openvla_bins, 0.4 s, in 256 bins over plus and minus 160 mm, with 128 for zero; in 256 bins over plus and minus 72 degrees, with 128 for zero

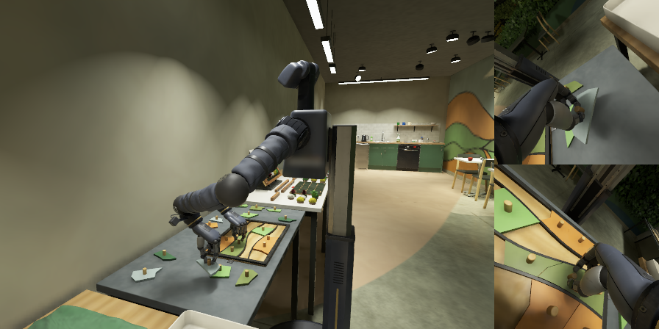R -38 346 1246, 1 99 12, 94 4 -35, 8, tips 16 30 125, 15 63 126, 6 44 65, -11 42 57, -22 42 52. L -138 347 960, -1 99 14, -97 -4 24, 1, tips 15 -36 124, 16 -60 125, 7 -44 69, -10 -40 61, -21 -39 55. Base. Camera 1354, 0 -99 -14

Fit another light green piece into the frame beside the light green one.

134 98 180 128 173 134 48 127 126 128 128 130 128 128 128 131 128 127 131 128 127 131 145 116 216 128 76 121 0 128 128 128 128 128 128 128 128 126 128 128 126 129 127 127 128 128 128
